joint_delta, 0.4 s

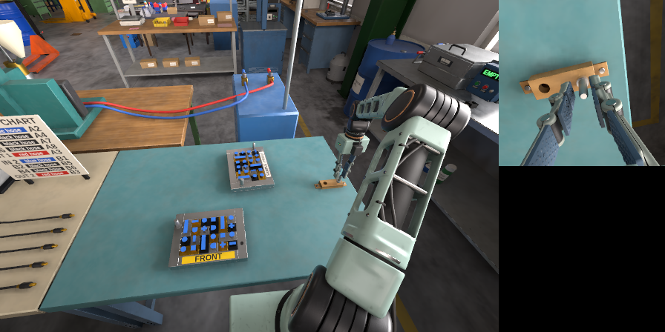R joints 41 57 21 69 -24 65 -20, 532 -308 68, -15 -1 -99, 6 -100 0, 24. Torso joints 415. Base. Camera 0 128 702, 69 -6 -72, -8 -100 0

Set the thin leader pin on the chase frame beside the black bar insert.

R499501500499500501500476 B500500500
